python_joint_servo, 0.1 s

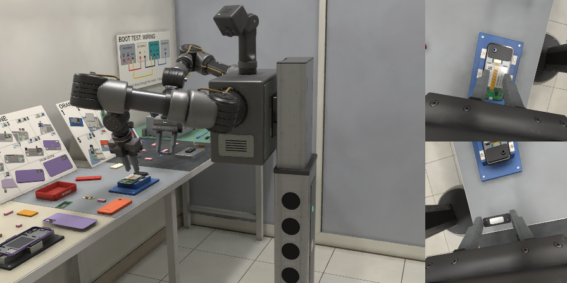R joints 109 25 -105 130 -56 2 -68, 406 -74 895, 3 33 -94, 99 -11 0, 51. L joints 106 30 -108 118 -55 10 -97, 456 109 873, -4 -33 -94, -99 12 0, 26. Torso joints 630. Base. Camera -379 1645 1396, 31 -92 -24, -95 -32 -3
right.servo_j([1.903, 0.439, -1.836, 2.273, -0.969, 0.031, -1.187])
right.gripper.move(0.051)
left.servo_j([1.842, 0.531, -1.885, 2.063, -0.965, 0.174, -1.698])
left.gripper.move(0.026)
torso.move(0.630)
base.move(0.000, 0.000, 0.000)

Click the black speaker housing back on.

right.servo_j([1.892, 0.359, -1.820, 2.210, -0.972, 0.034, -1.165])
right.gripper.move(0.035)
left.servo_j([1.877, 0.618, -1.884, 2.110, -0.987, 0.208, -1.730])
left.gripper.move(0.066)
